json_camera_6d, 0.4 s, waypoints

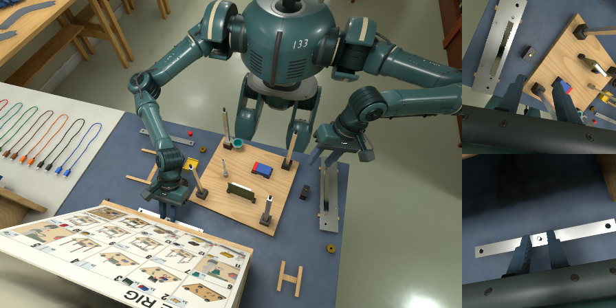R -200 202 790, -13 89 44, -94 -25 22, 24. L 250 20 697, -22 62 76, -97 -11 -20, 43. Base. Camera 805, -6 -51 -86
{"right": {"position": [-0.200, 0.202, 0.790], "rotation": [-0.303, 0.381, -0.873, -0.943, -0.249, 0.219], "gripper": 0.024}, "left": {"position": [0.250, 0.020, 0.697], "rotation": [0.041, 0.780, -0.624, -0.974, -0.108, -0.200], "gripper": 0.043}, "base": [0.000, 0.000, 0.000]}

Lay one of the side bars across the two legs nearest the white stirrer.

{"right": {"position": [-0.202, 0.209, 0.793], "rotation": [-0.303, 0.380, -0.874, -0.943, -0.249, 0.219], "gripper": 0.024}, "left": {"position": [0.249, 0.021, 0.697], "rotation": [0.036, 0.783, -0.621, -0.974, -0.110, -0.196], "gripper": 0.043}, "base": [0.000, 0.000, 0.000]}
